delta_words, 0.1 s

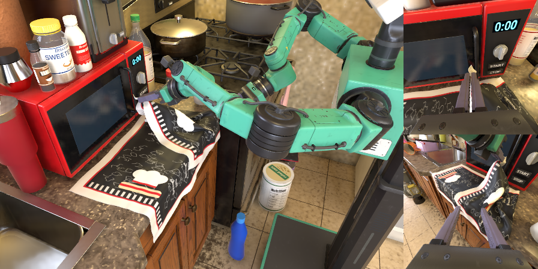R 69 540 772, -81 51 -28, -33 0 95, 50. L -184 488 795, -78 47 40, 46 0 89, 3. Camera 622, 0 62 78, 100 0 0

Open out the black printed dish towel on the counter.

R left 27 down 9 near 25 tipaway 1 cw 3 tipright 2 L left 14 up 16 near 27 tipaway 1 cw 1 tipleft 2 open 3
